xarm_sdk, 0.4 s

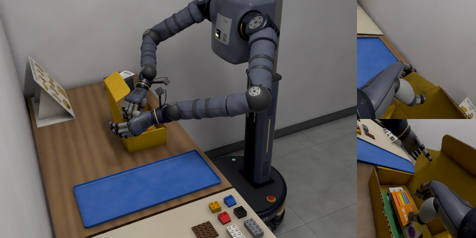R 564 42 872, 25 23 -94, 70 63 34, 46, tips 15 17 124, 21 78 125, 4 78 125, -12 79 122, -28 80 109. L 677 184 981, 59 -80 -13, -78 -60 16, 56, tips 15 -11 124, 21 -82 125, 4 -82 125, -12 -83 122, -28 -85 109. Base. Camera 941 1440 1733, -32 -79 -52, -91 41 -5
right.set_servo_cartesian([564.2, 42.0, 872.4, 160.3, -0.1, 131.7])
right.set_gripper_position(406)
right.move_thumb(14.7, 17.2, 124.1)
right.move_index(20.7, 78.1, 125.4)
right.move_middle(4.0, 78.2, 125.0)
right.move_ring(-12.4, 78.7, 121.6)
right.move_little(-28.0, 80.4, 109.3)
left.set_servo_cartesian([676.7, 184.4, 981.3, 129.5, -78.1, -2.5])
left.set_gripper_position(498)
left.move_thumb(14.8, -10.9, 124.5)
left.move_index(20.9, -81.8, 125.2)
left.move_middle(3.9, -82.4, 125.4)
left.move_ring(-12.4, -82.6, 121.8)
left.move_little(-27.9, -84.6, 108.9)
base.move(0.0, 0.0, 0.0)

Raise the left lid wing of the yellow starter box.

right.set_servo_cartesian([565.7, 41.9, 865.2, 160.2, -0.1, 131.6])
right.set_gripper_position(432)
right.move_thumb(15.6, 14.2, 124.0)
right.move_index(20.6, 78.1, 125.3)
right.move_middle(4.1, 78.1, 125.4)
right.move_little(-27.8, 80.1, 109.1)
left.set_servo_cartesian([670.3, 187.7, 982.3, 146.0, -78.1, -1.9])
left.set_gripper_position(500)
left.move_thumb(14.7, -11.2, 124.5)
left.move_index(20.9, -81.3, 125.6)
left.move_middle(3.9, -82.5, 125.4)
left.move_ring(-12.4, -82.5, 121.8)
left.move_little(-27.5, -84.3, 108.9)
